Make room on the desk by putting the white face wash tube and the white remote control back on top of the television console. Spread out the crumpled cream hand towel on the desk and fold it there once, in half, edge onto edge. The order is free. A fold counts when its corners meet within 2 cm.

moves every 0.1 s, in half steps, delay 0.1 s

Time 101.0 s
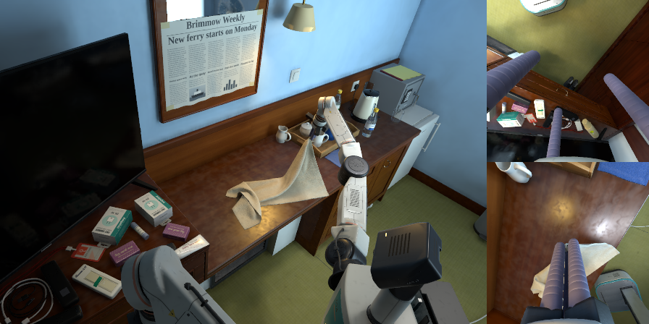C539 R612736607499594534598494521009e627699491 L470681318500600500491500400116e545645259

R447514539518530513500
R445520537516528514500
R443526535517528516500
R443536535515526520500
R441544534516524524500
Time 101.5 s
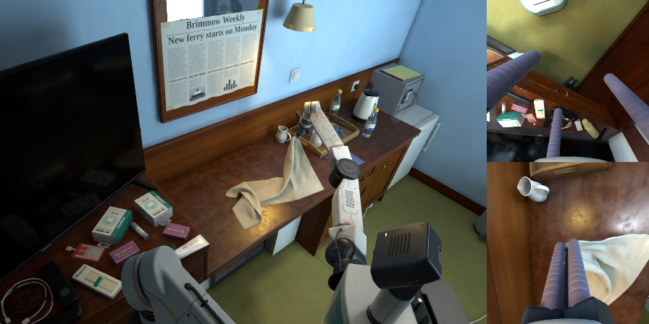C539 R596742618497587549600507493009e620706494 L470681318500600500491500400116e545645259

R444552531516524524500
R444554529516522522500
R446554527514522522500
R448556527514522524500
R452556526514522522500
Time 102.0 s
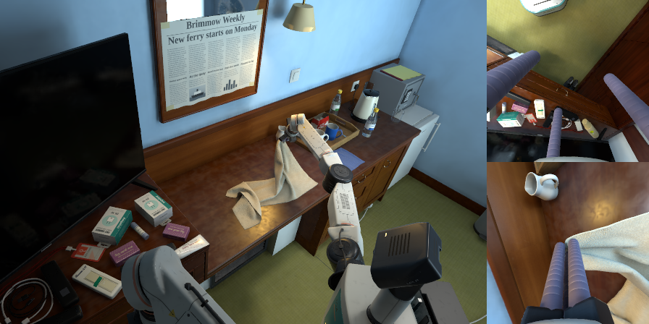C539 R578760628491578562591532473009e616715495 L470681318500600500491500400116e545645259

R457556521513522520500
R466550516511516517500
R477542510510510513500
R481536507510506511500
R483536507508504509500
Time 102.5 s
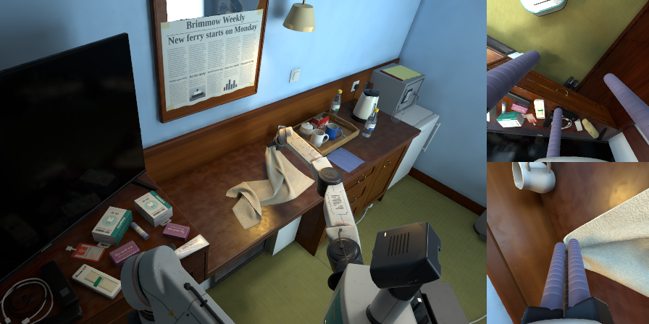C539 R568774633489570571581548466009e611720496 L470681318500600500491500400116e545645259

R485538505507504507500
R485540505507504505500
R486538504509502507500
R486538502509502507500
R490534500507502505500
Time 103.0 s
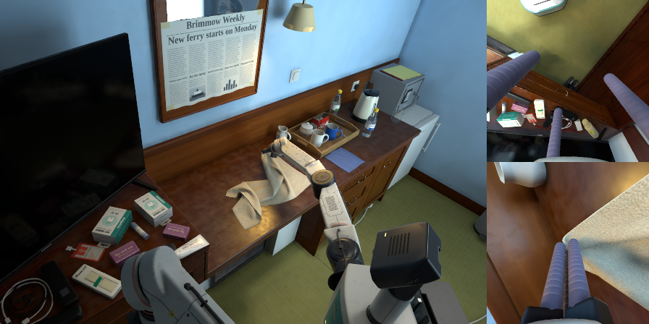C539 R564784635487564576577555467009e606724496 L470681318500600500491500400116e545645259

R492528499505502505500
R496514499
hold
hold
hold
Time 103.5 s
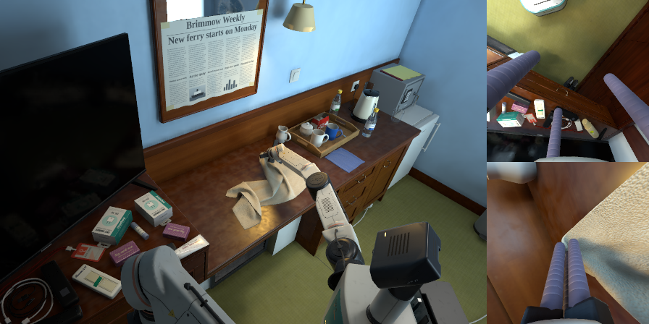C539 R563790636486562577575558468009e603726496 L470681318500600500491500400116e545645259

hold
hold
R499496496
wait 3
R501492496500500500537
R501486494
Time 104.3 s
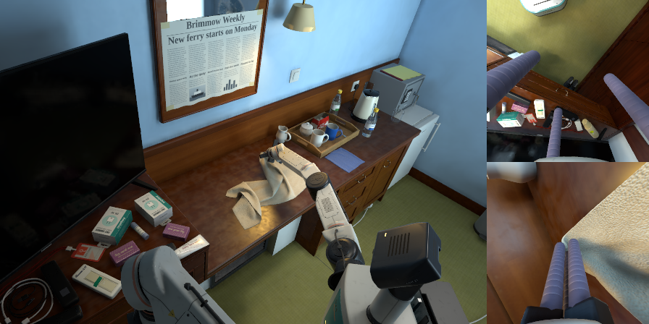C539 R562789636486562577575558468009e603726496 L470681318500600500491500400116e545645259

R501474492
R500460486
R498444474
R492430465
R482436452495494497500
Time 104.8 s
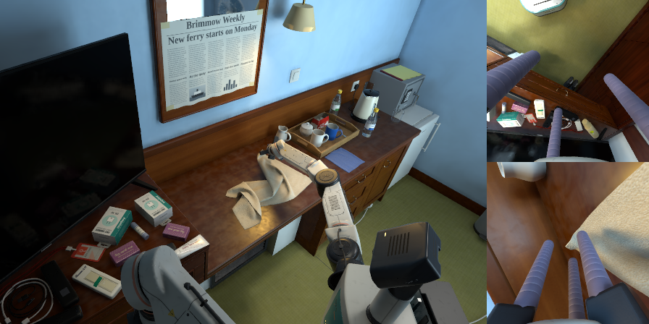C539 R561778631486562577575558468046e614719496 L470681318500600500491500400116e545645259

R471456444489486492500
R461480435484480486500
R454498428479476485500
R447508423477472483500
R447512419477472483500e494494499
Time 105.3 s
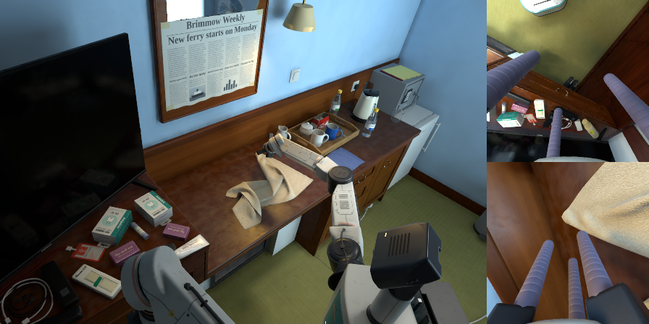C539 R549773612480576562588542477046e621715494 L470681318500600500491500400116e545645259

R446514417477474483500e484496503
R449516419477474483500e480504503
R446516417477472483500e476508504
R446516417477472483500e470510505
R446516417477474483500e464510504
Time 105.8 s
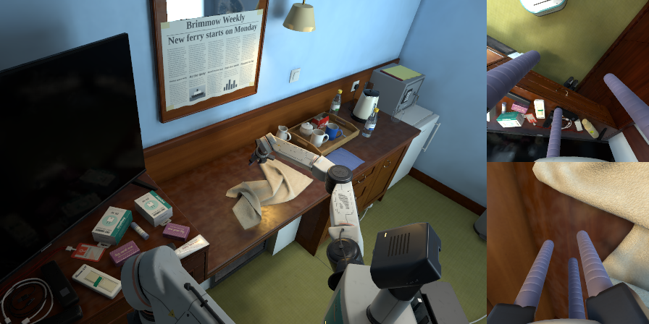C539 R534778590481589541597524493046e618714495 L470681318500600500491500400116e545645259

R449514419477474483500e459518507
R450514417477472483500
R448512417477474483500
R451512419477474483500
R451512419477474483500
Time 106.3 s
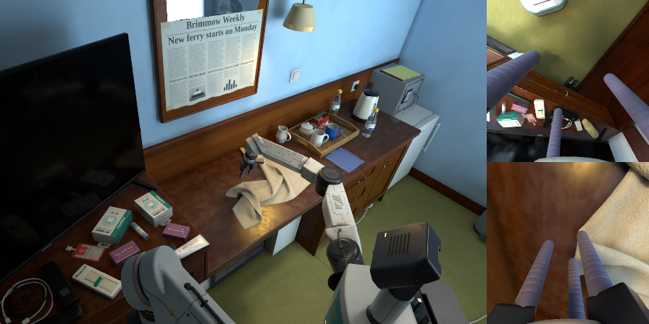C539 R520782568488598518599509515046e607719496 L470681318500600500491500400116e545645259

R453512418479474483500
R453514420479474483500
R463520435481478485500
R474528452486482488500
R485542468
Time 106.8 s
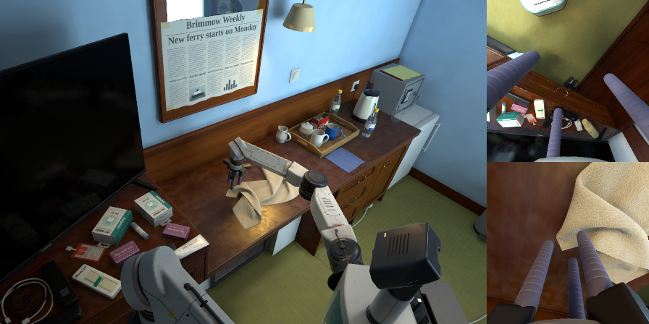C539 R511787552500600502594500533046e592725495 L470681318500600500491500400116e545645259

R491550481498498498500
R499546492
R502536498
R502520498
hold
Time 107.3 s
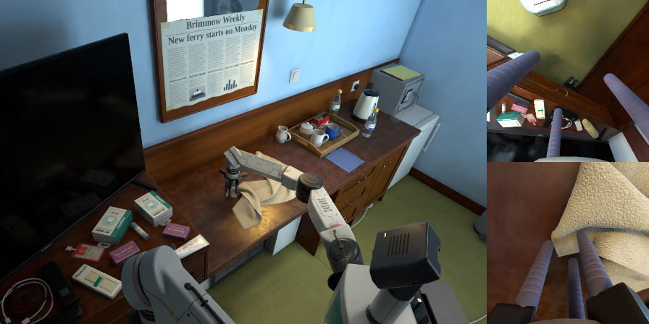C539 R509798550501600500594499534046e591727495 L470681318500600500491500400116e545645259

hold
R502500498500500502490
R502500498498500500490
R502500498498500500490
R500500498500500502496
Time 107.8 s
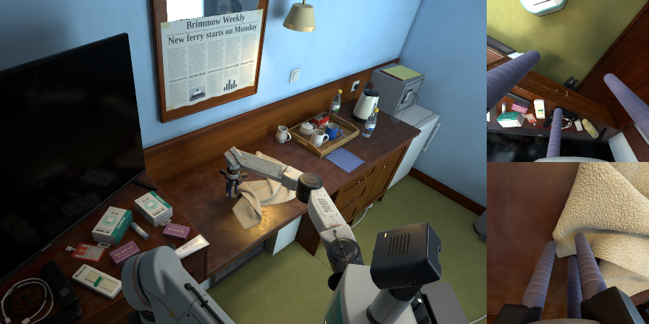C539 R509798550501600500594499534036e591727495 L470681318500600500491500400116e545645259

hold
hold
hold
R500498498500500500490
R500498498500500500490
R499498496500500500495
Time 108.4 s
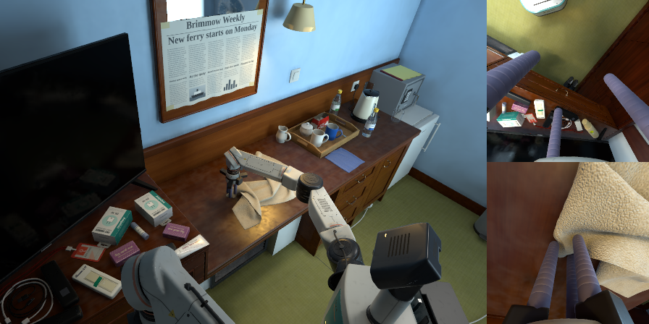C539 R509798550501600500594499534023e591727495 L470681318500600500491500400116e545645259

hold
hold
hold
R502498498500500502491
R502500498500500502491
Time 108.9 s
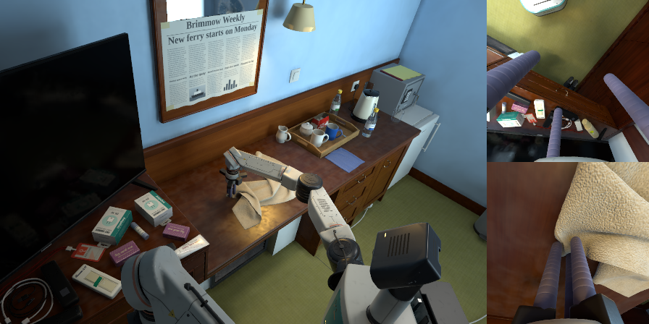C539 R509798550501600500594499534011e591727495 L470681318500600500491500400116e545645259

R500500498500500500495
R500500498500500500495
R500500498500500502495
R502500498500500502495
R502500498500500500495
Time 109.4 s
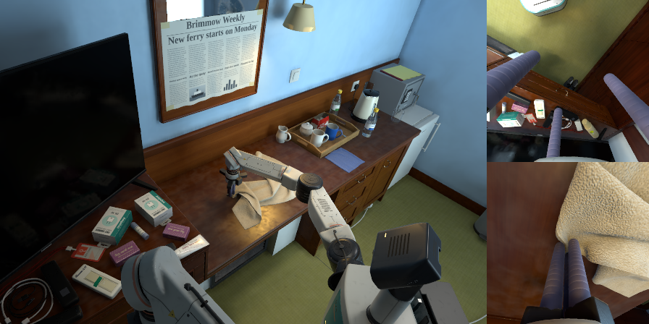C539 R509798550500600501594500534009e591727495 L470681318500600500491500400116e545645259

R502498500
hold
hold
R502498498
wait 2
R497482496500502500500
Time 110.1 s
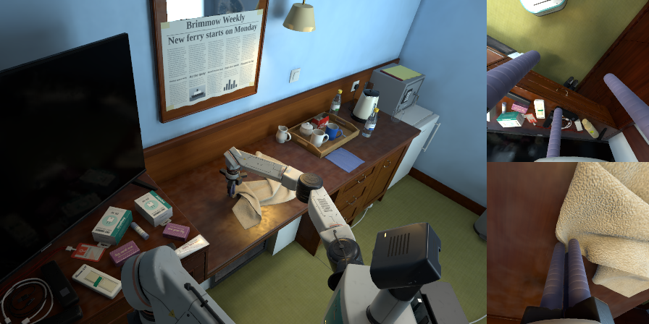C539 R509798550501600500594499533009e591727495 L470681318500600500491500400116e545645259

R495464495500506500500e491502497
R488440490500510500500e486498498
R484422486500514500500e477494498
R473410484500516500500
R467412483500514500500
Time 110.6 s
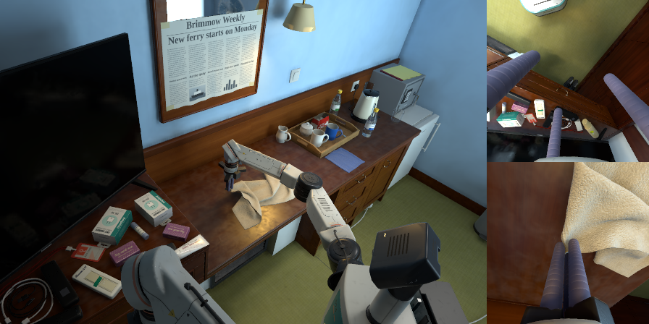C539 R505782548500600500597500524009e588725495 L470681318500600500491500400116e545645259

R460414480500512500500
R454418481500512500500
R448422480500510500500
R444426477502510500500
R433438476504510501500
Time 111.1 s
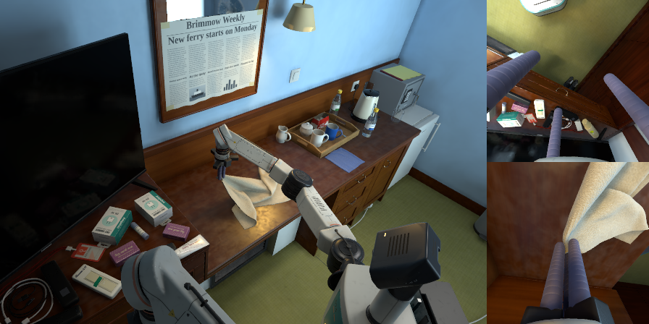C539 R489759542499600500599501512009e572719490 L470681318500600500491500400116e545645259

R423452474505510505500
R415472473508512509500
R411488476512514512500
R409506478514512514500
R411522478513512516500e449524470
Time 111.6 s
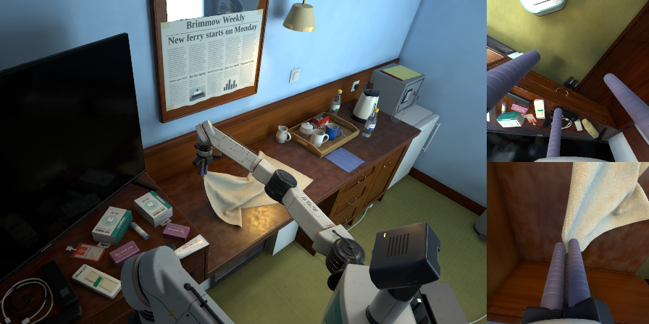C539 R465755536491599509600509501009e554715481 L470681318500600500491500400116e545645259

R418540479511512517500e457536472
R426554481508512515500
R435566484506512515500
R445572487506512515500
R456572491506510515500e495534495
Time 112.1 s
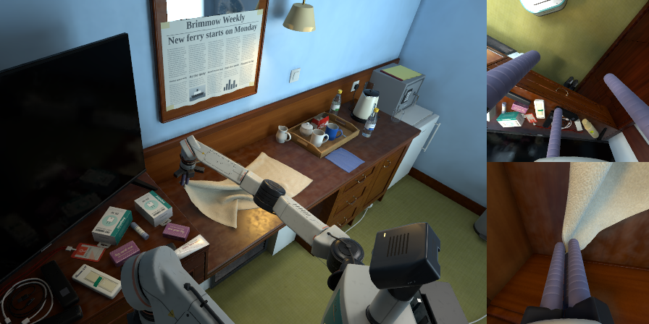C539 R447770532481597516598520492009e545725475 L470681318500600500491500400116e545645259

R464568492506508513500
R477558494502510512500
R483552493499510508500
R487548494499510506500
R489546494501512506500
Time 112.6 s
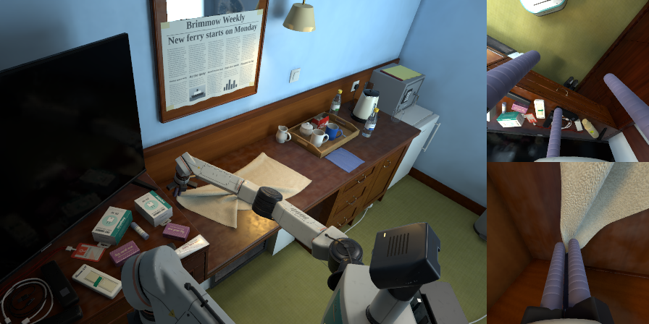C539 R440788530475595520594529482009e544732473 L470681318500600500491500400116e545645259

R493540495501510506500
R497532496499508506500
R500516498
R502502498
hold
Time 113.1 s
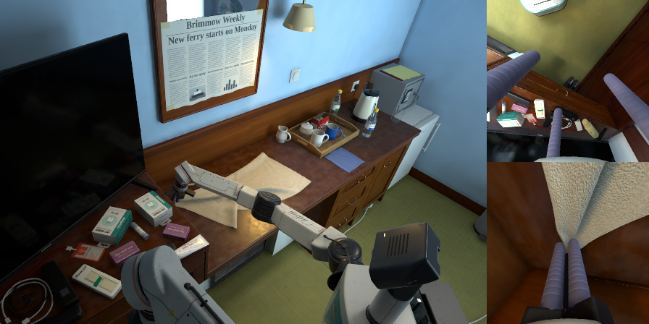C539 R438794530473594521592532477009e544736473 L470681318500600500491500400116e545645259

hold
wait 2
R504496497
R506496497
hold
hold
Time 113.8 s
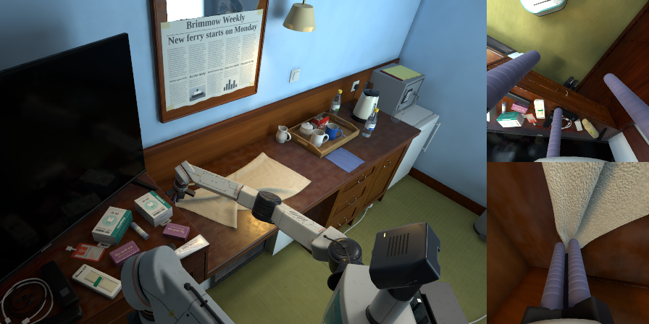C539 R439794530473594521592532477009e545736473 L470681318500600500491500400116e545645259

hold
R502494498500500500537
R504490497
R509478494
R515466492e515488516
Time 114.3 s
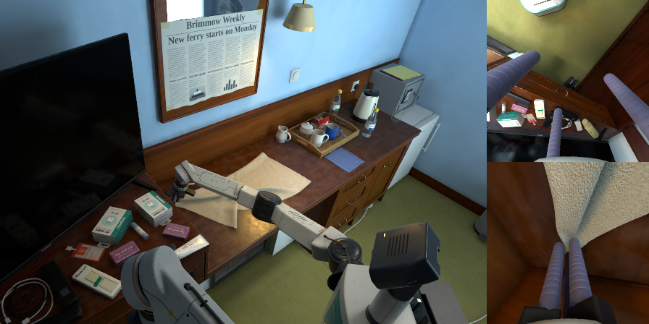C539 R439791530473594521592532477045e545735474 L470681318500600500491500400116e545645259

R524448486
R535434480
R554438473497496496500
R571452464495492493500
R584476458494488489500
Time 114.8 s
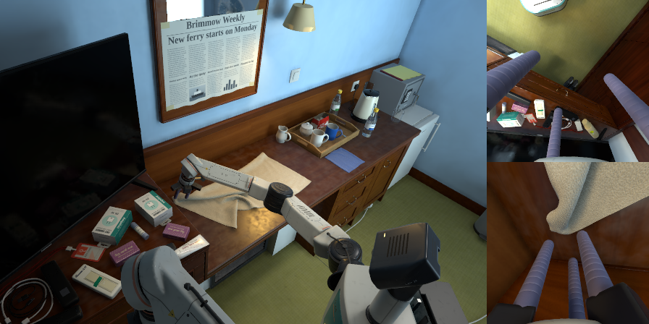C539 R453777523475595519594529481046e561731485 L470681318500600500491500400116e545645259

R596496454492486485500
R598506454492486485500
R598510454492486485500
R600512454490486485500
R600512454490484485500
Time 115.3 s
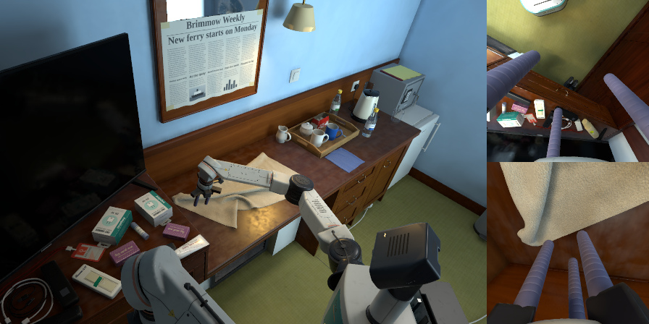C539 R476780513484598511598517491046e584727494 L470681318500600500491500400116e545645259

R600512454492484485500
R598512454492486485500
R598510454492486485500
R596512456492486485500
R583522462492488487500
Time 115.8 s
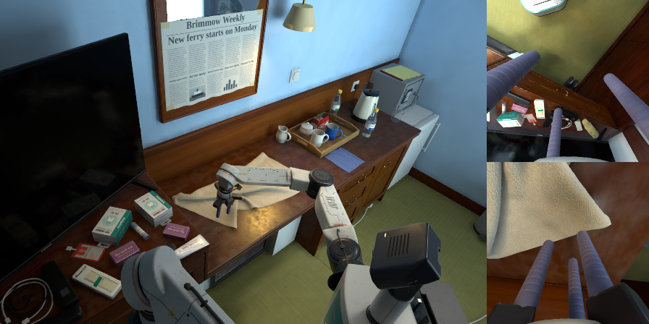C539 R505784500496600503600503505046e604721496 L470681318500600500491500400116e545645259

R564534469492490489500
R540546482
R519550491498498498500
R507546495
R504536499
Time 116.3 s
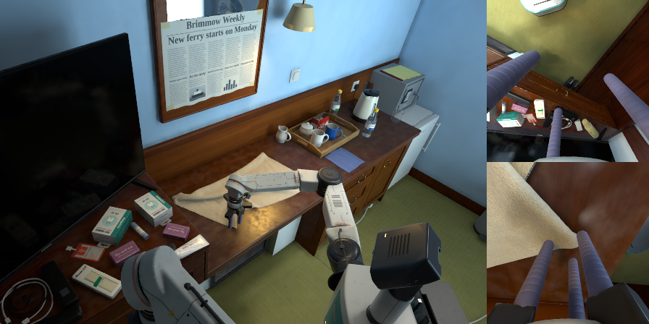C539 R512796497500600500600500508046e610719496 L470681318500600500491500400116e545645260

R502518498
hold
R502500498500500500488
hold
hold
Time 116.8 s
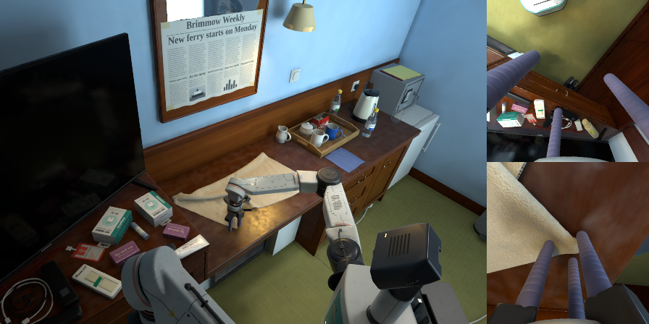C539 R512798497500600500600500508034e610719496 L470681318500600500491500400116e545645260

hold
R502500498500500500490
R502500498500500500490
R504500497500500498494
hold
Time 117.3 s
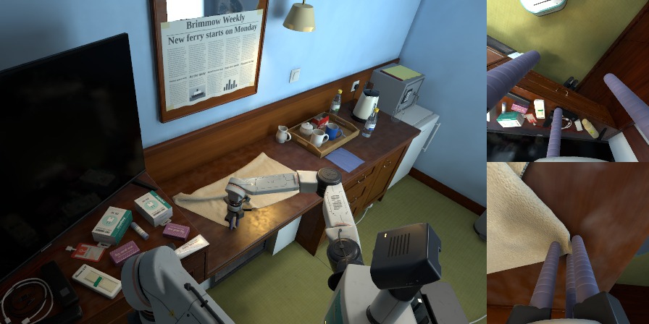C539 R512798497500600501600500508021e610719496 L470681318500600500491500400116e545645260

hold
hold
R501500496498500500491
R501500496500500500491
R502500498500498500495
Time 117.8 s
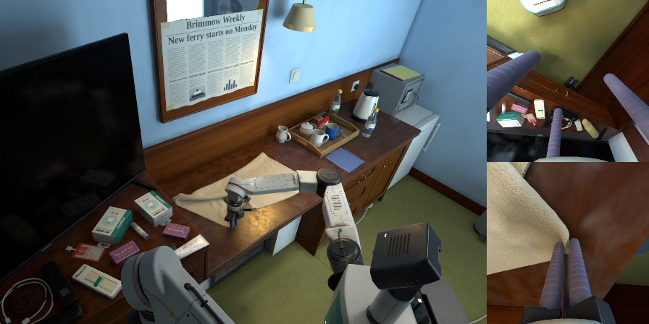C539 R512798497500600501600500508011e610719496 L470681318500600500491500400116e545645260

R502500498500498500495
R502500498500500500495
R502500498500500500495
R502500498498500500495
hold
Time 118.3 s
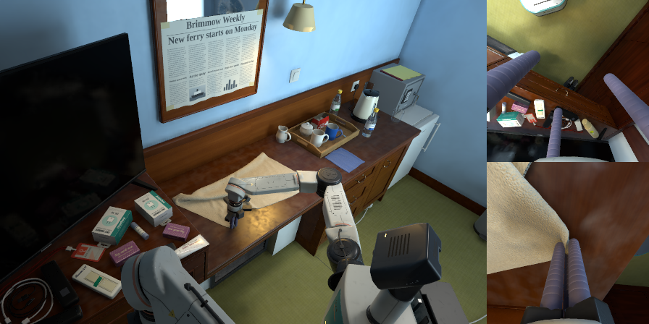C539 R512798497500600500600500509009e610719496 L470681318500600500491500400116e545645260

hold
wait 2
R501482494500504500500
R497464492500510500500
R492438487502516500500
R488420478500520500500
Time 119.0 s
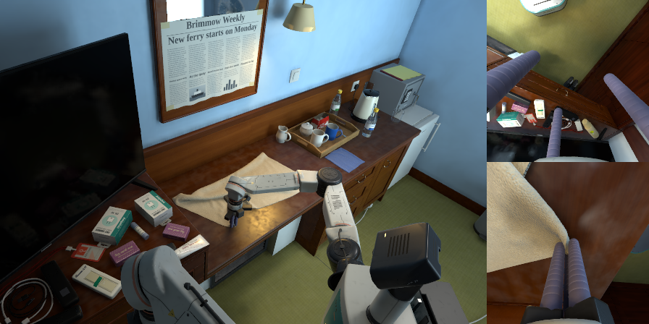C539 R512793496500600500600500503009e610719496 L470681318500600500491500400116e545645260

R484412466500520498500
R479414459500516498500
R475422447500516500500
R473438435500518500500
R472468426500520498500e445520499 Le494502503
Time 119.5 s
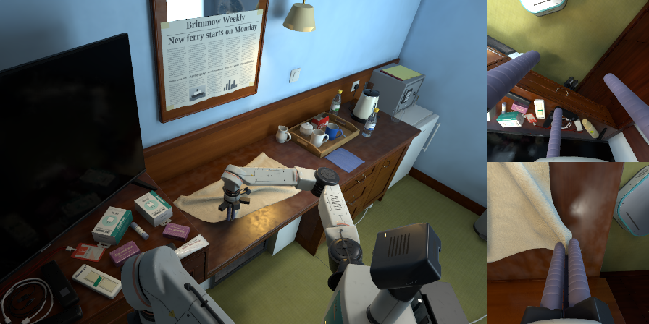C539 R506771485500600500599500486009e602720496 L470681318500600500491500400116e545645260

R471502418500520498500
R472536411500524500500
R480556424502522500500
R491568441500520502500
R498576452498522502500
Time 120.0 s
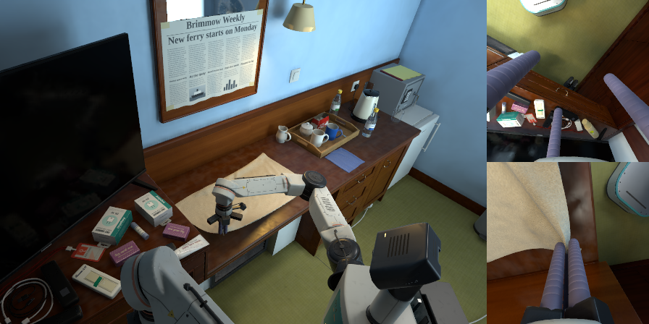C539 R499778465501600501594499467009e591726495 L470681318500600500491500400116e545645259

R501568465498524502500
R502554477500522500500
R504538485500518500500
R503524491500514502500
R503510495500508502500
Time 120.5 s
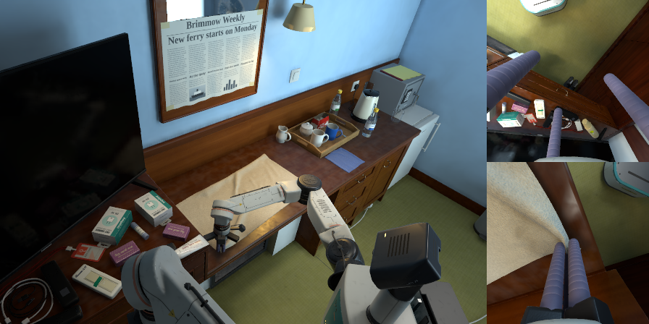C539 R499794458501600500586500449009e590730495 L470681318500600500491500400116e545645259

hold
hold
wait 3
R500498498
hold
hold
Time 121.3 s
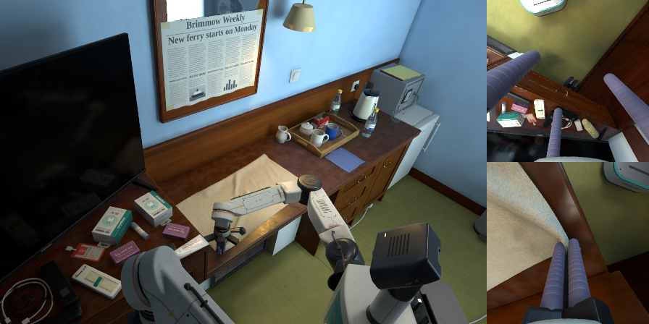C539 R499795458500600500585500447009e590730495 L470681318500600500491500400116e545645259

R502498500
hold
R502498498500500500537
R502496498
R502492500
R506478501
R511464504
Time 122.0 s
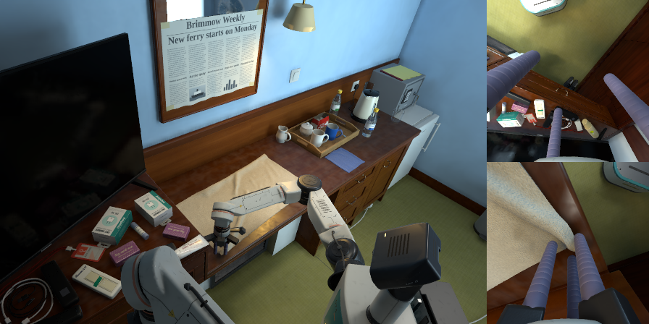C539 R499794458500600500585500447046e591729495 L470681318500600500491500400116e545645259

R519446515
R530434526
R545436539500492500500
R557450550500482498500
R564472561500474498500
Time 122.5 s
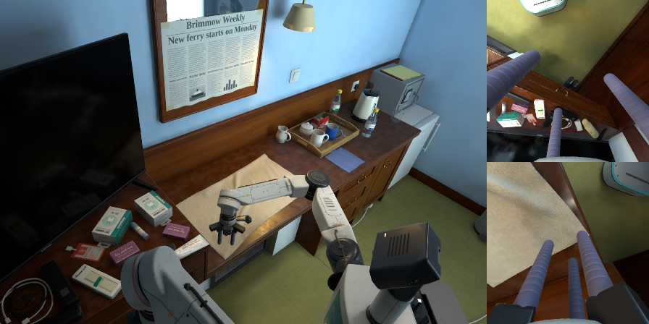C539 R509779467500600500588500453046e603721496 L470681318500600500491500400116e545645259

R572490570500470500500e586452492
R575498573500470500500e589446488
R576500571500470500503
R574502571500470500500
R575502573500470500500
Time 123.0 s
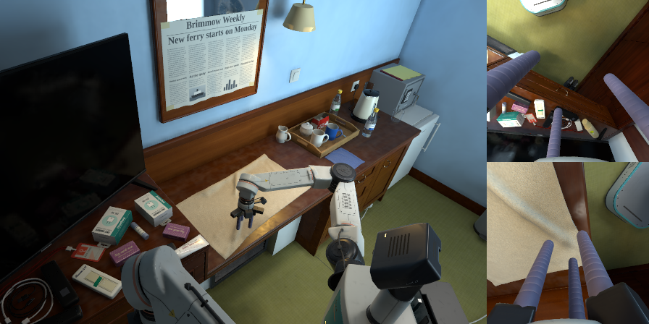C539 R527778485500600500597500477049e627707492 L470681318500600500491500400116e545645260

R575502573500470500500
R576504573500470498500e554464473
R576504573500470498500
R575502573502470500500
R575502573502470502500
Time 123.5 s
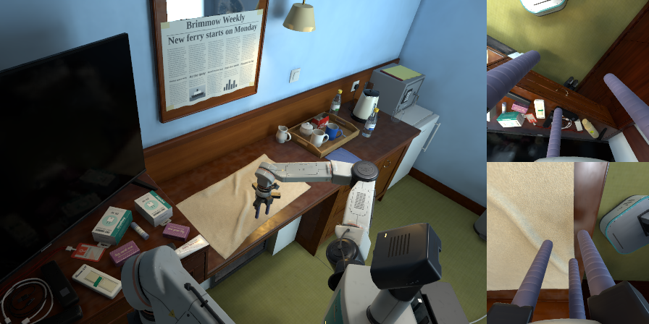C539 R549780508500600500600500509049e643699485 L470681318500600500491500400116e545645260

R576502571500470500500e531482479
R574502571500470500500e521482482
R575502573502470500500e521484482
R576504573502470500500e516490487
R575502573500470500503e513494490
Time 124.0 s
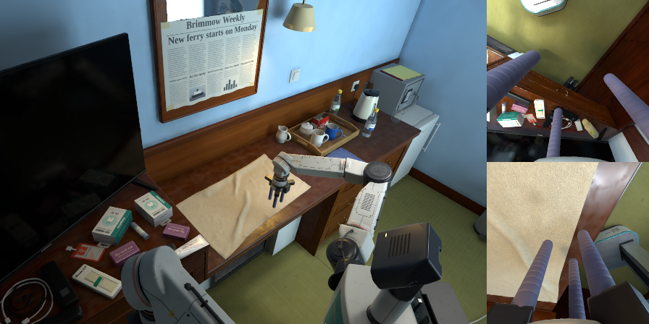C539 R567781527500600500594500534049e651694479 L470681318500600500491500400116e545645259

R575502573500470500500e505496495
R575502573502470500500
R574502571502470500500
R576502571502470500500
R576502573502470500500
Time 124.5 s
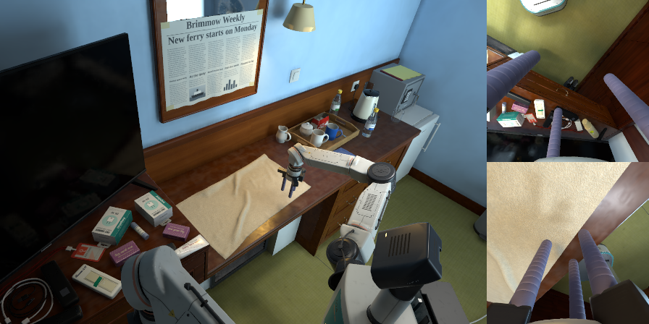C539 R588783548500600499580500560052e653695478 L470681318500600500491500400116e545645259

R575502573502470500500
R573504573502470500500e480510515
R572506570502470500500e477512518
R564514561502472500500
R550524549502476500500
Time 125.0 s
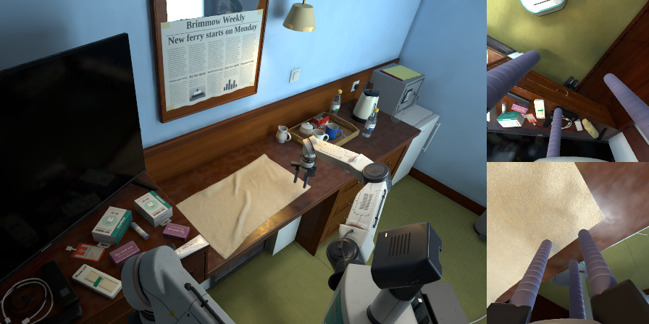C539 R607785568500600500560500580052e648699482 L470681318500600500491500400116e545645259

R533540529502486500500
R516550514
R505546503
R502536500
R502520498
